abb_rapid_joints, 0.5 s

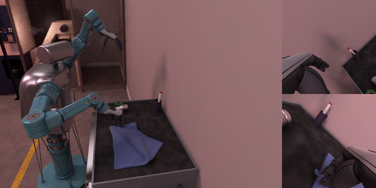R joints -42 91 57 131 59 -63 53, 475 -370 24, 14 -1 -99, 99 -6 14, 0, tips 16 37 125, 22 52 126, 5 50 125. L joints 151 -16 -75 34 -92 107 -128, 467 -76 385, 0 0 -100, -100 0 0, 96, tips 15 12 123, 21 -106 124, 4 -106 125. Torso joints 243. Camera 434 -1268 662, 17 88 -44, 98 -18 1
T_ROB_R: MoveAbsJ [-41.6,90.9,56.6,131.1,58.7,-62.5,53.4], vmax, fine, tool0;
T_ROB_R: g_MoveTo 0.0;
T_ROB_R: Set_thumb [16.1,37.4,124.9];
T_ROB_R: Set_index [21.9,51.7,126.1];
T_ROB_R: Set_middle [4.6,50.1,125.5];
T_ROB_L: MoveAbsJ [150.8,-16.1,-74.7,34.1,-92.3,107.0,-128.5], vmax, fine, tool0;
T_ROB_L: g_MoveTo 96.0;
T_ROB_L: Set_thumb [15.1,11.9,123.1];
T_ROB_L: Set_index [21.2,-105.6,124.2];
T_ROB_L: Set_middle [4.1,-106.2,125.3];
Set_torso [242.9];

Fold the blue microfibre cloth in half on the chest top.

T_ROB_R: MoveAbsJ [-40.9,91.1,57.0,130.8,59.8,-63.1,52.8], vmax, fine, tool0;
T_ROB_R: g_MoveTo 34.3;
T_ROB_R: Set_thumb [15.1,18.9,124.4];
T_ROB_R: Set_index [21.2,73.8,125.8];
T_ROB_R: Set_middle [4.4,73.3,124.9];
